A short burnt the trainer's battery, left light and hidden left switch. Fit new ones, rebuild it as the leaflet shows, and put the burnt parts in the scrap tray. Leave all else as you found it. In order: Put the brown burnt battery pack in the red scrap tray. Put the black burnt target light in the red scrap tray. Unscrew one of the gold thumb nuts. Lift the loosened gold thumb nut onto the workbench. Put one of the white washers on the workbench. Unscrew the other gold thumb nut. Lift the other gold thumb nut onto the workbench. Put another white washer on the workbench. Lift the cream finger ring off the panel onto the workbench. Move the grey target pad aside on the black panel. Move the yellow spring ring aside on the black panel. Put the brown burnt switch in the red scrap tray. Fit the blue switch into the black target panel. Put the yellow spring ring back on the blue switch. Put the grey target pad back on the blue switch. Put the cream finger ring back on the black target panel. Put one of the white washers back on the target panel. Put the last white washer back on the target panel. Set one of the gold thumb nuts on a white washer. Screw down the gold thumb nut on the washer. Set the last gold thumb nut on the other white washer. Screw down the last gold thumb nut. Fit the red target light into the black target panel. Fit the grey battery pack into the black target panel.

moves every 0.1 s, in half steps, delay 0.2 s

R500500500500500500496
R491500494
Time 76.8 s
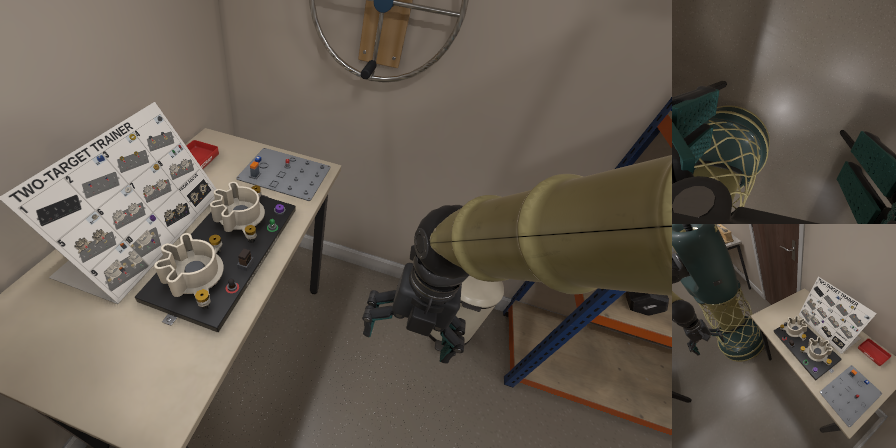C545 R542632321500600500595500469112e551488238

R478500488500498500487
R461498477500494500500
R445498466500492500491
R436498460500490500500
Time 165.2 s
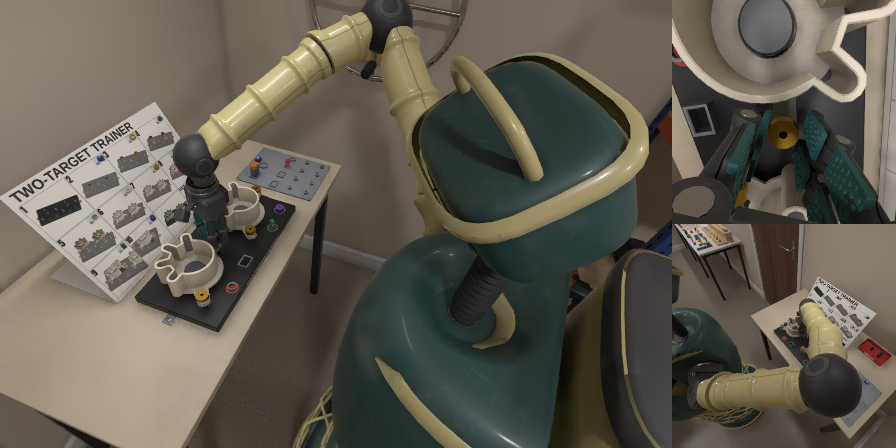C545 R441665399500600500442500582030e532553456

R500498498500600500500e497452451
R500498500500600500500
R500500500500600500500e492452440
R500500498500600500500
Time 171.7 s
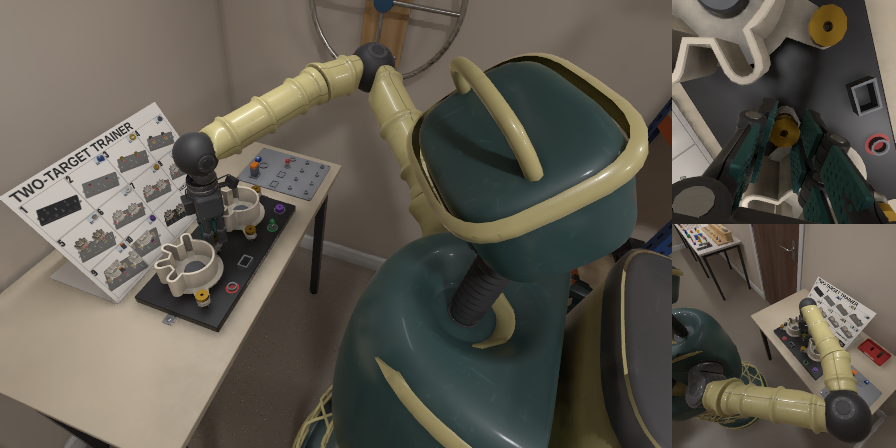C545 R441664399500600500553500415024e532586476

R500486500500502500500
R500472500500514500500
R500462500500528500500
R500454498500540500500e510474492
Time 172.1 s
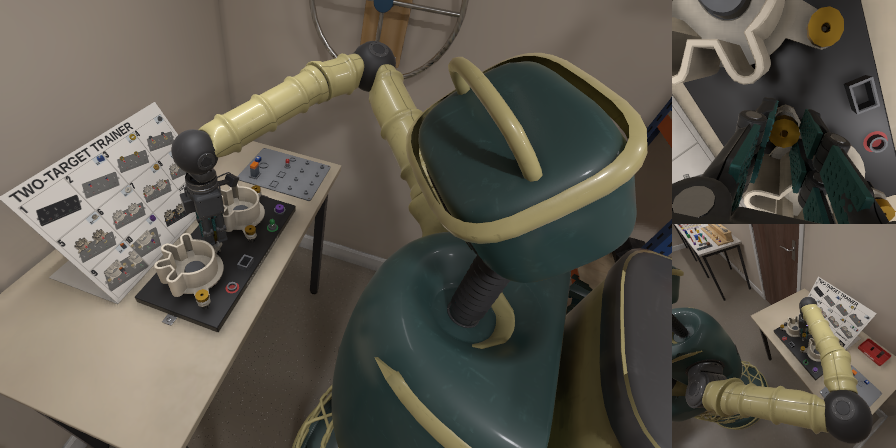C545 R441662399500600500551500414024e532585476

R499456494500550500500e506472489
R502470468500552500500e492464478
R505486436500552498500e473460469
R506494420500552500500e464458461
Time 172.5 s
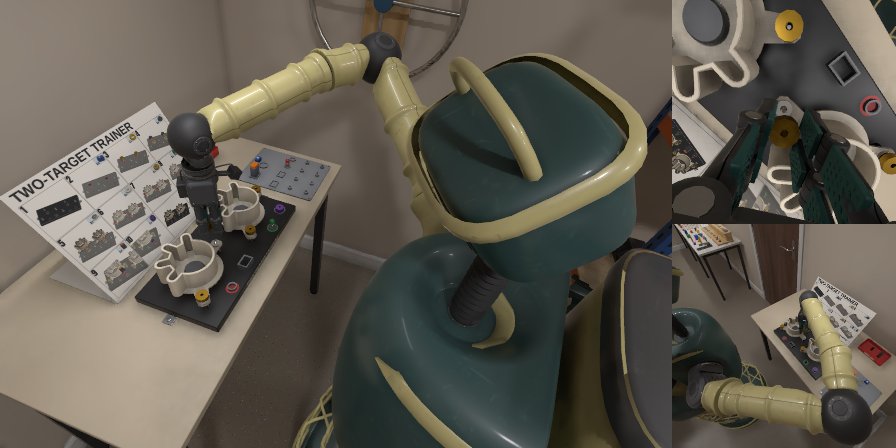C545 R441653398500600500520500402024e534579474

R507496418500552500500e463458459
R509496418498552500500e463458455
R509496416498552500500e464456451
R509494416500552500500e465454447
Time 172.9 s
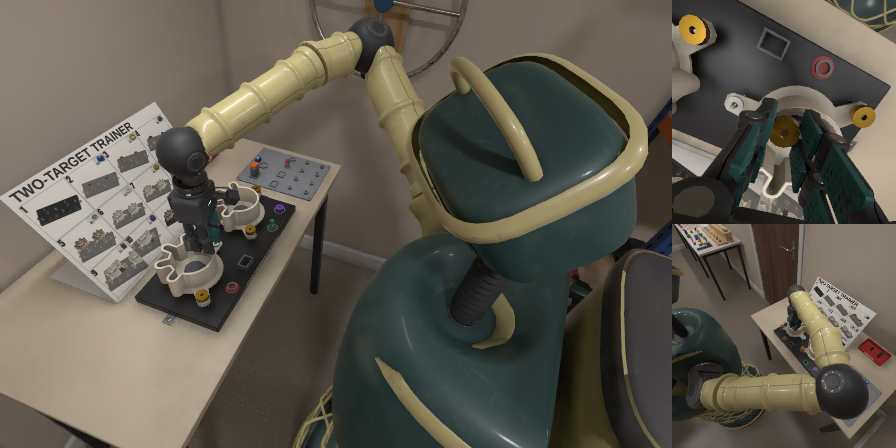C545 R443652381500600500480500402024e527570465

R509496418500554500500e464454443
R506504420498554500500
R504512421498552500500
R504516419500552500500
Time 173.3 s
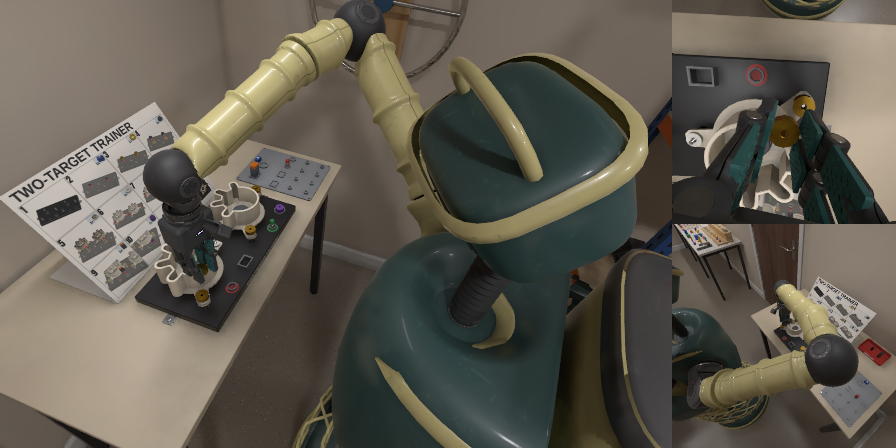C545 R445651362500600500442501418024e518559453

R502520419500552502500e460462426
R502522421500552502500e460468426
R502522423498552500500
R501526429498552500500
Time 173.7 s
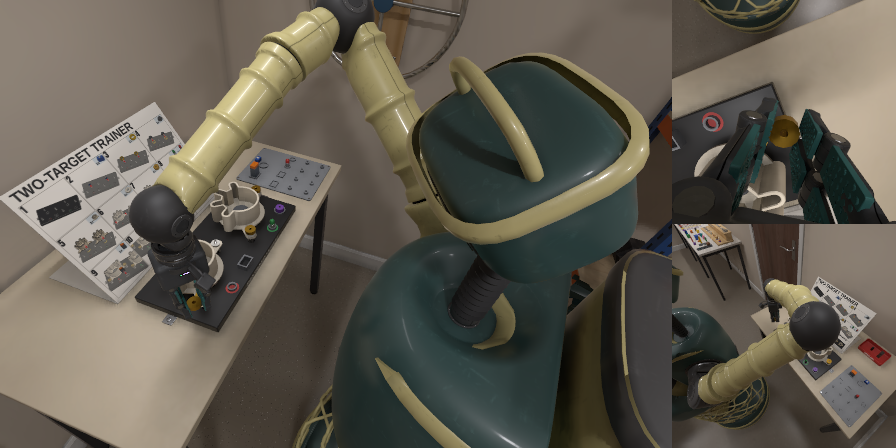C545 R445655344500600501415500448024e509550437

R501534435500552502500
R502540445500554502500
R501542451500552500500e475482426
R500542453498552500500e475488426
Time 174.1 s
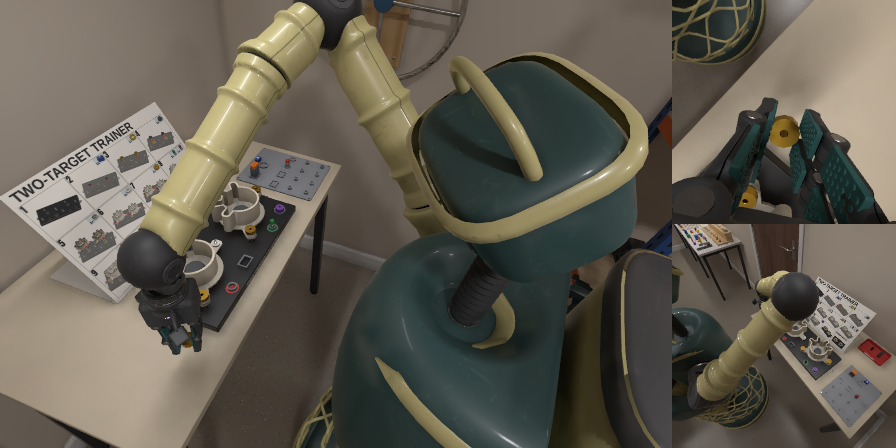C545 R446662329500600501401500486024e501542418

R500542455498550502500e479486423
R500530465500538502500e485488438
R500518480500524500500
R499508492
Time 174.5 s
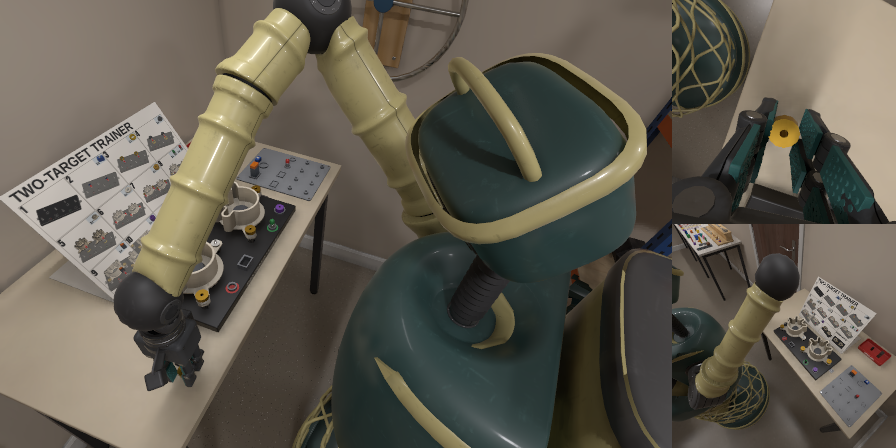C545 R446672319500600500403500524024e496539400

hold
hold
hold
R500504500
R500510500
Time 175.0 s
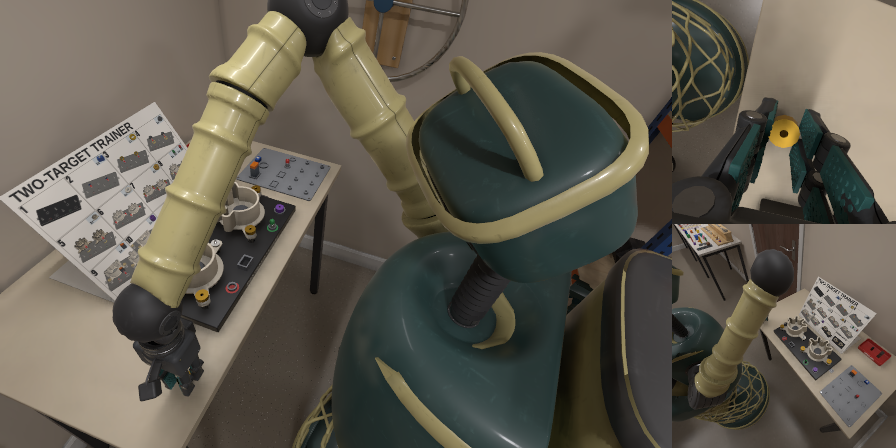C545 R446673317500600500405500531024e494538395

R500516500
R500520500
R500520502
R500516500
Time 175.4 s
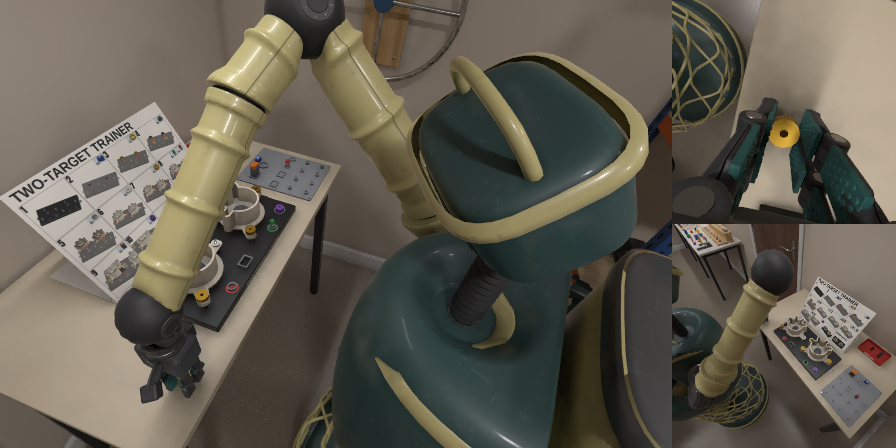C545 R446676317500600500405500531024e493539394

R500512500
R500508500
R500508500
R500510500500502500500
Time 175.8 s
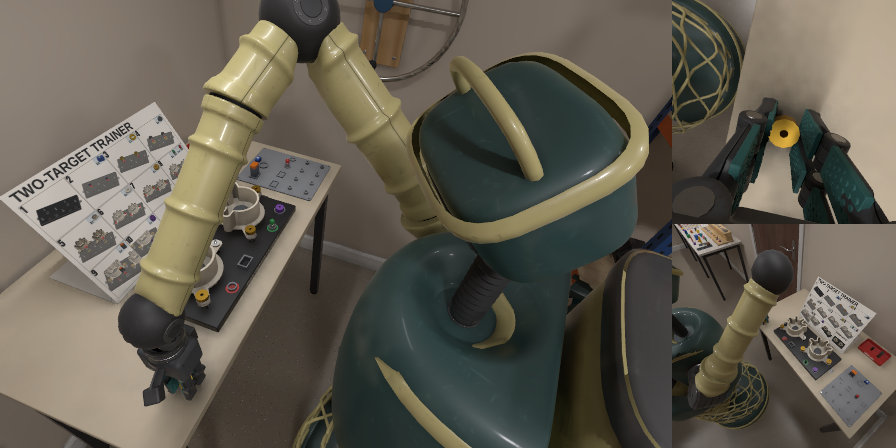C545 R445679318500600500405500531024e492540393

hold
hold
R500506500
R500502500
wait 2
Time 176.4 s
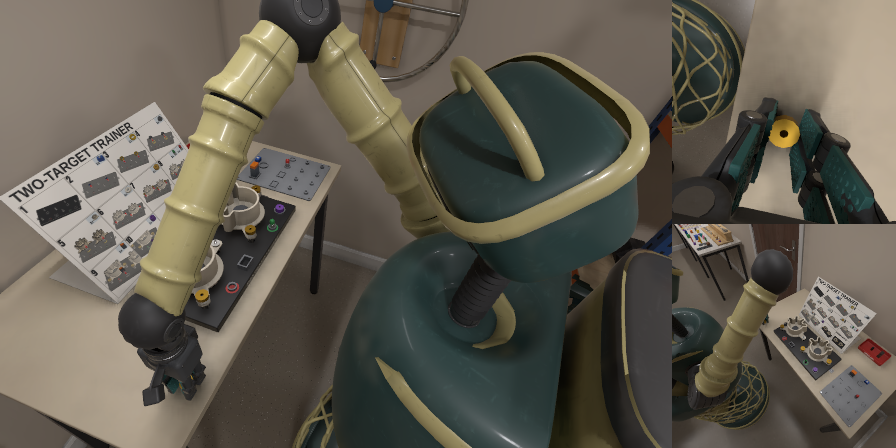C545 R445679318500600500405500532024e492539393

R500502500500500500514
R500502500500500500512
hold
hold
hold
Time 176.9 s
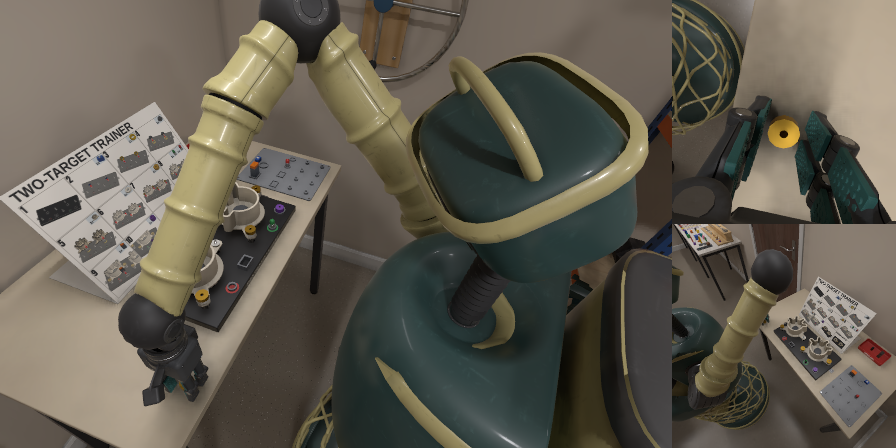C545 R445679318500600500405500532039e492540393

hold
R500488500
R502474502
R501458514
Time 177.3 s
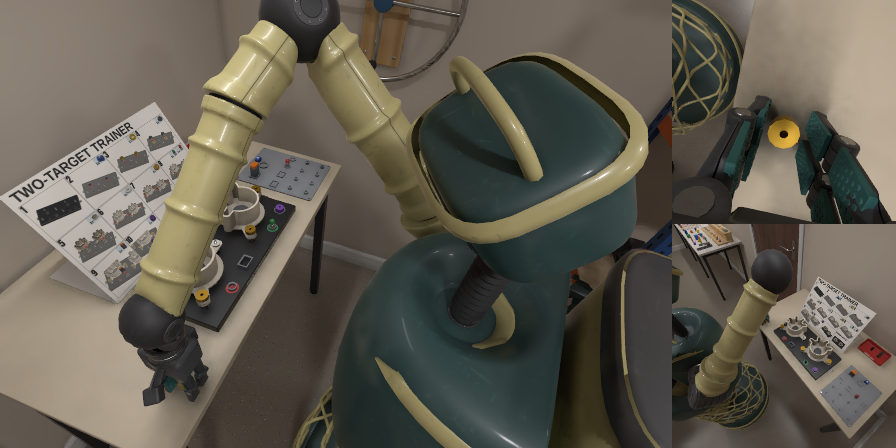C545 R445679318500600500405500532037e492539393

R501444529e537486545
R500436543e544486559
R500436555e552486564
R501442563e551490566
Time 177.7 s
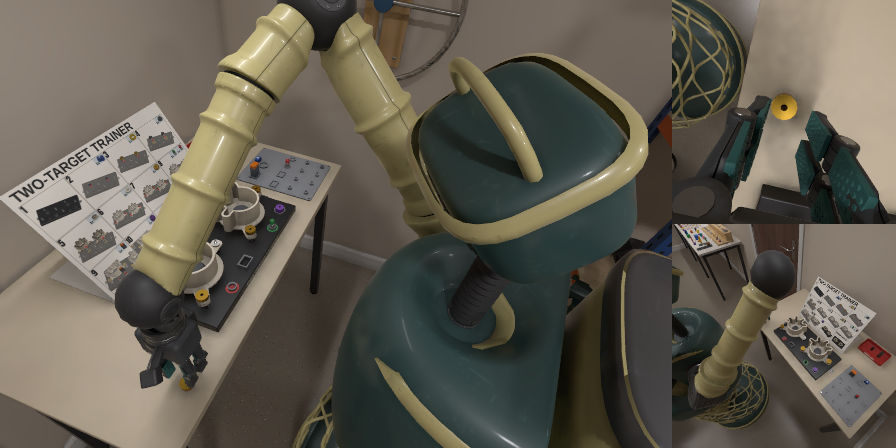C545 R446669322500600500405500532036e497536398

R502452569e551494566
R500462577e549498566
R497470583e547504565
R497474587e548506563
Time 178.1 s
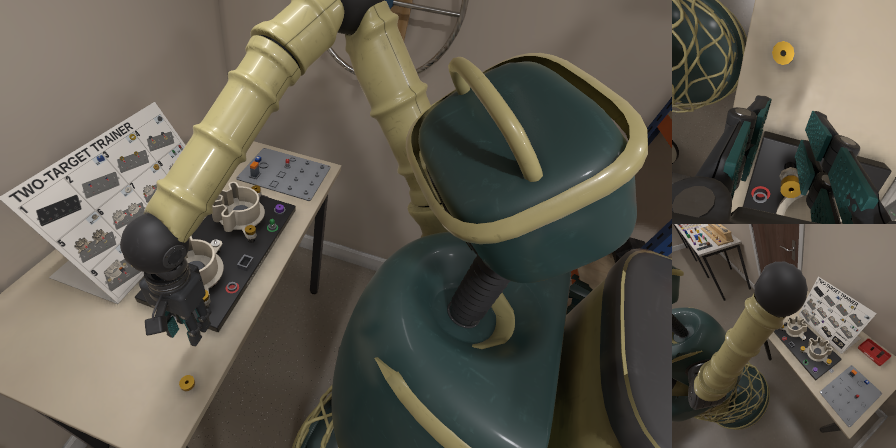C545 R446657337500600499405500532036e509534413

R499476587e548508561
R497486587e542514558
R492496588e537518553
R488502589e534520551
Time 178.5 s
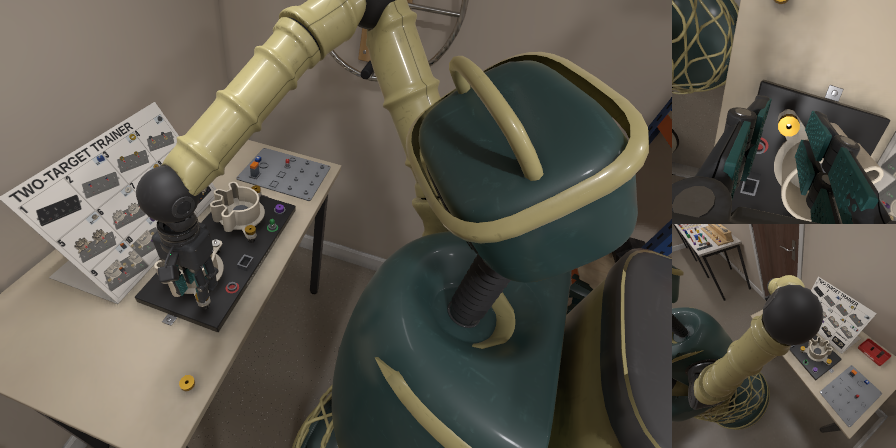C545 R446651356500600499405500532036e520536428

R490502588e532520548
R490500588e532520546
R490500588e533522542
R491500586502500500500e533522541
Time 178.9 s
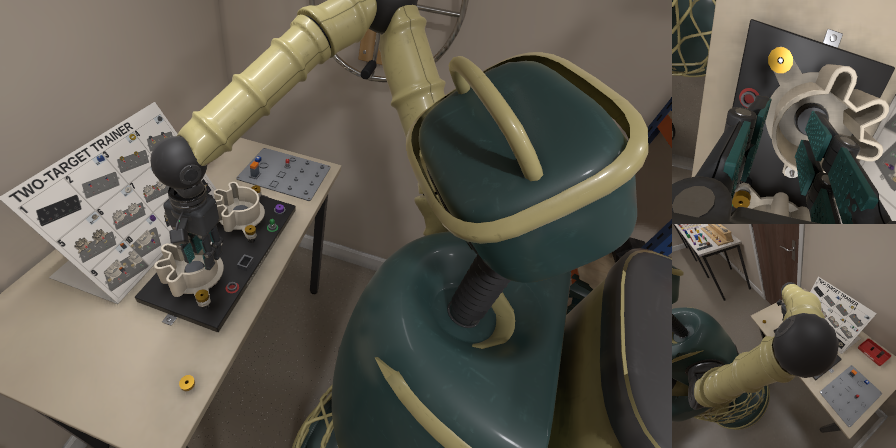C545 R444651376500600499405500532036e528540441

R491502582e530522538
R492514566
R494528546502504500500
R498538524502514500500
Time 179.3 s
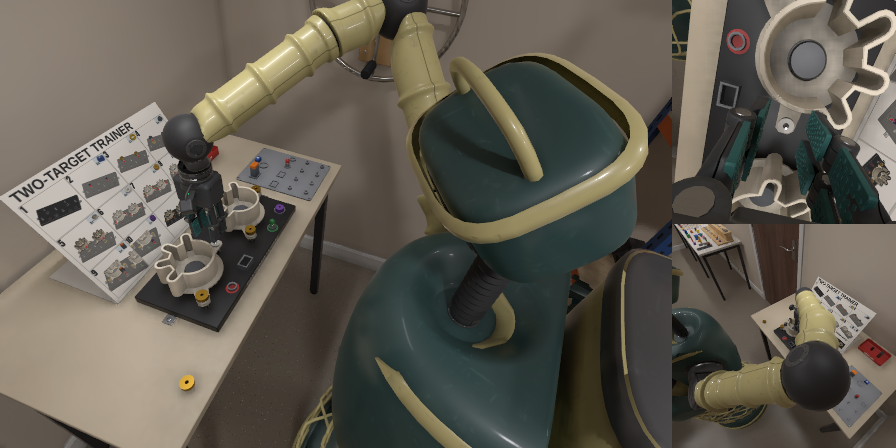C545 R442652395500600499405500532036e536546451

R499540506502524500500
R500532498502522500500
R500520498500514500500
R502508500500508500500
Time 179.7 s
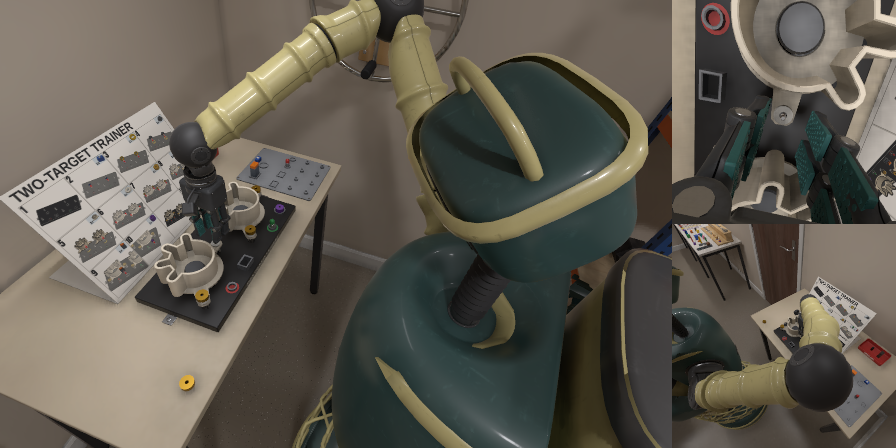C545 R441660399500600500410500543036e535547452

hold
hold
hold
hold
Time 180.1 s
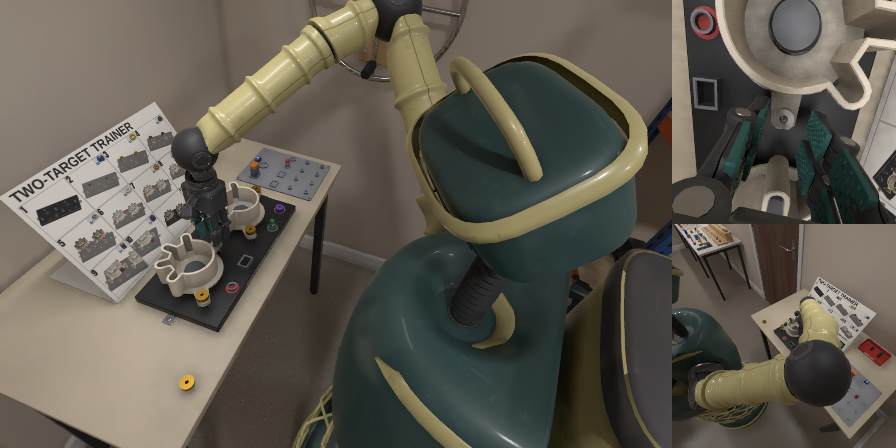C545 R441662399500600500412500548036e534547451

R500504498500500500497
R500510498500500500491e495508505
R500516500
R500520500
R500520498
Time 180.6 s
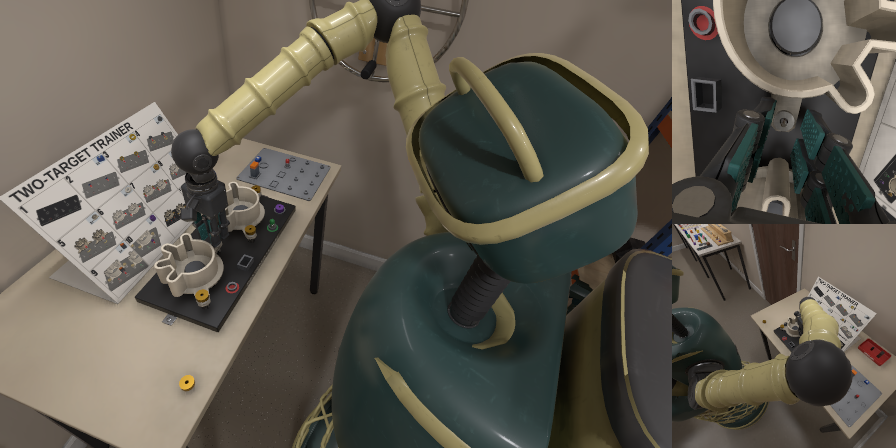C545 R441663399500600500412500548028e533547451

R500516498
R500512500
R500510500
R500508500
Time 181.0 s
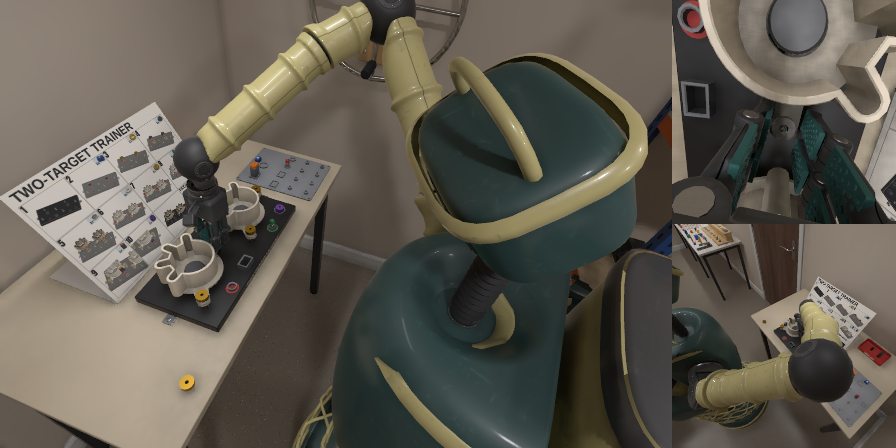C545 R441667399500600500412500548027e531549451

R500504500
hold
hold
R500500500500500500473
hold
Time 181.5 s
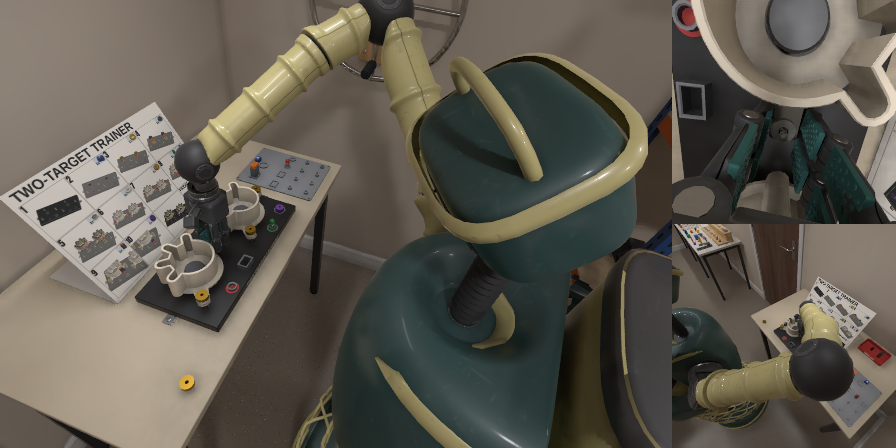C545 R441668399500600500412500548027e530549451

hold
hold
hold
hold
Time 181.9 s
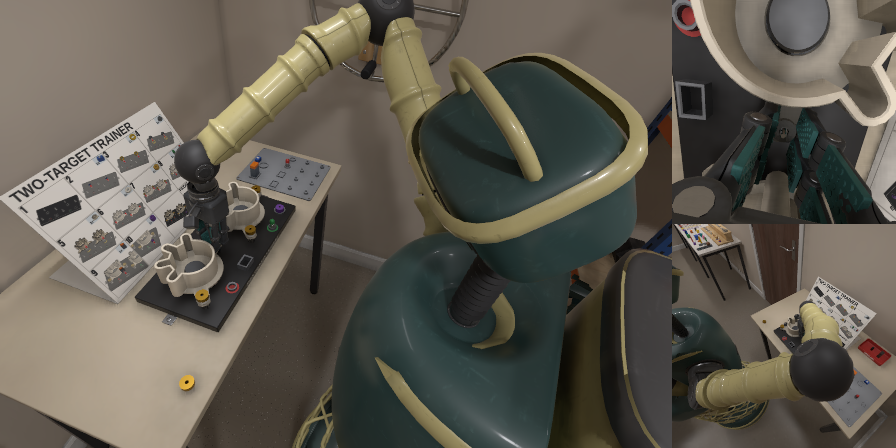C545 R441668399500600500412500548018e530549451

R500496498
R500492498
R500486500
R500480500
R500472500
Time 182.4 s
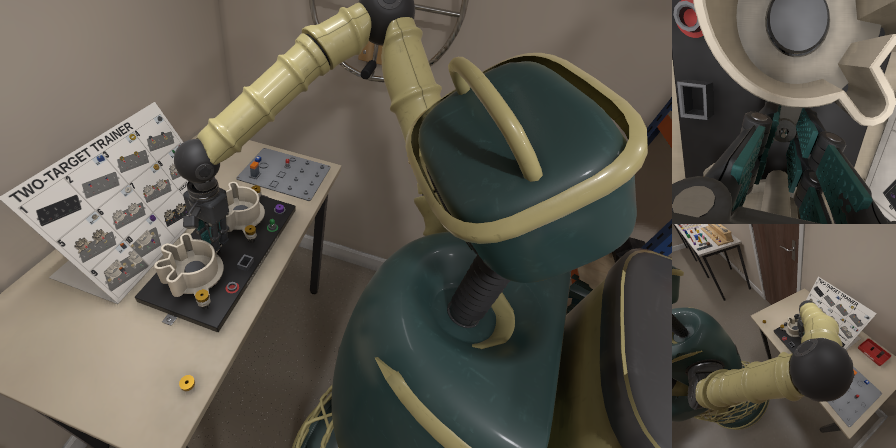C545 R441668399500600500412500548018e531549451

R500466500e516494503
R500454498e522492504
R499446494500502500500
R497450471500510500500
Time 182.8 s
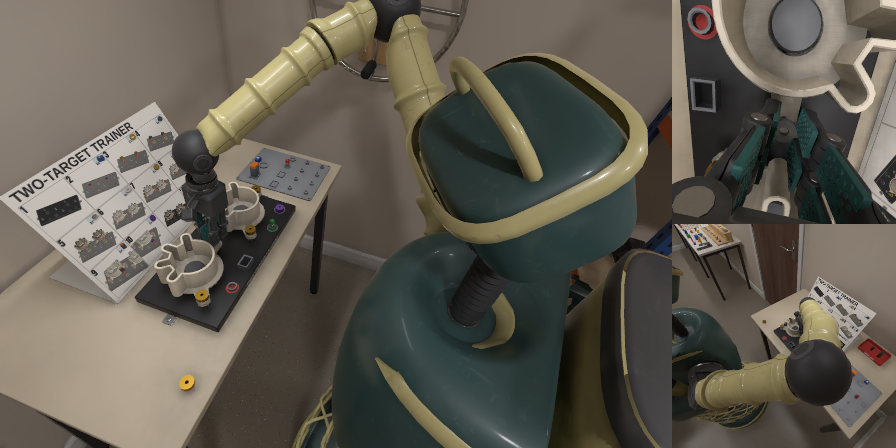C545 R441662399500600500412500548018e534547451

R492464444500522500500
R489484427500528498500
R488496419500530500500e460470440
R488502417500532500500e458472438
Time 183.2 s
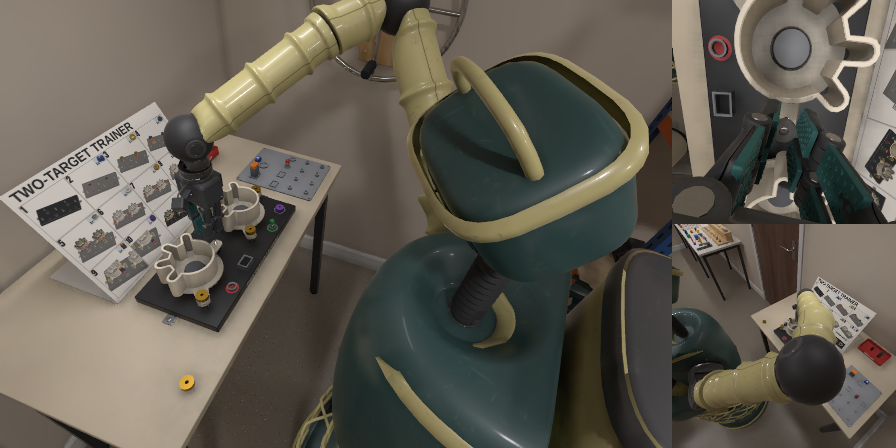C545 R441652393500600500417500555018e535541446

R488502417498532500500e459472434
R487502414500530500500e462472430
R487502414500530502500
R487502416498532502500
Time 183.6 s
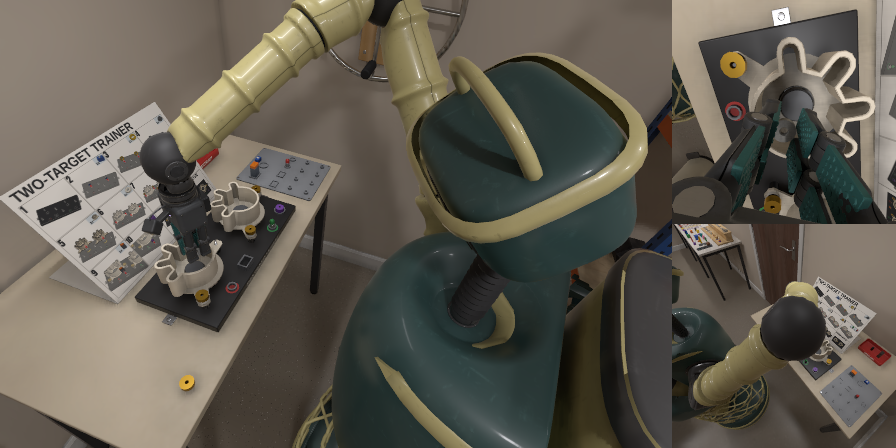C545 R438651375500600500432500574018e526534431

R488504417498532500500
R488514419500532500500
R487526423500532500500e459490424
R487534425498532502500e456498427
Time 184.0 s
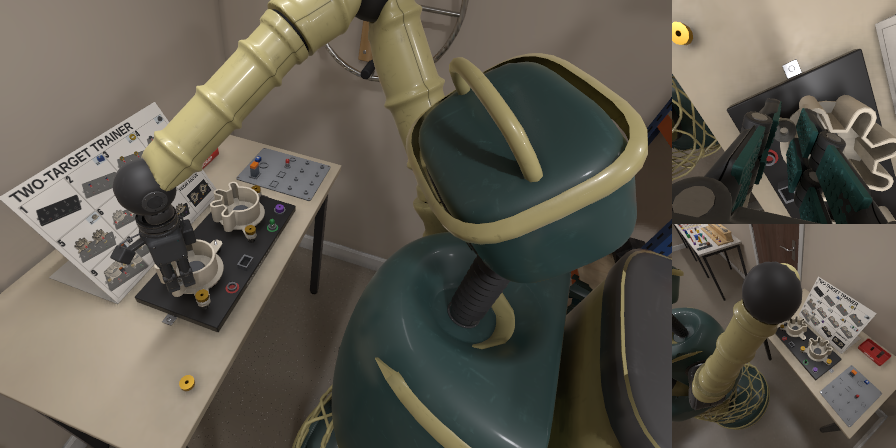C545 R435652356500600500452500588018e518529413

R487538427498532502500e459500422
R486542430500532500500
R487546435500530500500
R488554445498530502500
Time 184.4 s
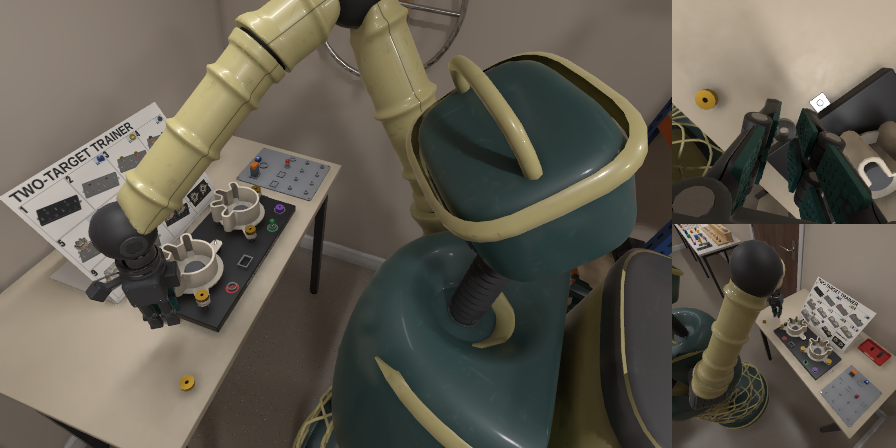C545 R432659339500600500475500597018e508527395

R488556453500530502500
R492550466500524502500
R496540479500514500500
R497530491498506500500
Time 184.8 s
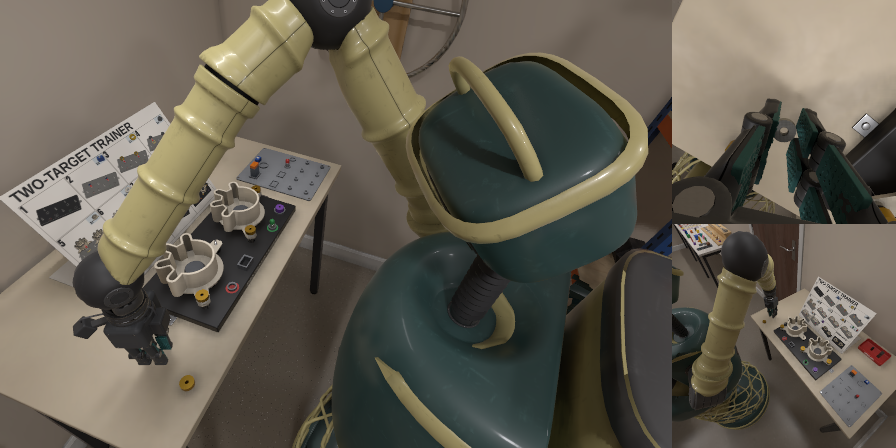C545 R429671326500600500499500600018e499530377

R498524498
R502518500
R502512500e494506499
R500508500e496504501
